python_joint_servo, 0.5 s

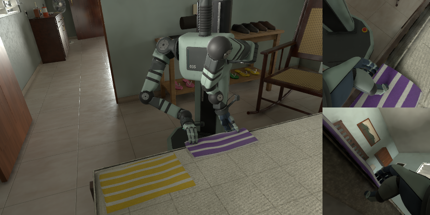R joints 36 18 69 100 -72 23 -153, 414 79 -7, 67 41 -62, 53 31 79, 43, tips 13 13 104, 17 68 105, 3 69 105, -10 68 102. L joints 112 -9 31 138 47 5 -102, 252 235 -5, 41 71 -57, 63 24 74, 41, tips 13 -12 104, 17 -65 105, 3 -67 105, -11 -66 102. Torso joints 441. Camera 1214 375 636, -77 -44 -47, -47 88 -7
right.servo_j([0.624, 0.315, 1.201, 1.739, -1.249, 0.395, -2.677])
right.gripper.move(0.043)
right.move_thumb(0.013, 0.013, 0.104)
right.move_index(0.017, 0.068, 0.105)
right.move_middle(0.003, 0.069, 0.105)
right.move_ring(-0.010, 0.068, 0.102)
left.servo_j([1.958, -0.154, 0.533, 2.413, 0.818, 0.092, -1.781])
left.gripper.move(0.041)
left.move_thumb(0.013, -0.012, 0.104)
left.move_index(0.017, -0.065, 0.105)
left.move_middle(0.003, -0.067, 0.105)
left.move_ring(-0.011, -0.066, 0.102)
torso.move(0.441)

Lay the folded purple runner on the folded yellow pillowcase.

right.servo_j([0.638, 0.312, 1.208, 1.751, -1.243, 0.413, -2.682])
right.gripper.move(0.028)
right.move_thumb(0.013, 0.019, 0.104)
right.move_index(0.017, 0.059, 0.105)
right.move_middle(0.003, 0.059, 0.105)
right.move_ring(-0.010, 0.059, 0.102)
left.servo_j([1.986, -0.138, 0.534, 2.415, 0.814, 0.073, -1.806])
left.gripper.move(0.026)
left.move_thumb(0.013, -0.020, 0.104)
left.move_index(0.017, -0.057, 0.105)
left.move_middle(0.003, -0.057, 0.105)
left.move_ring(-0.011, -0.057, 0.102)
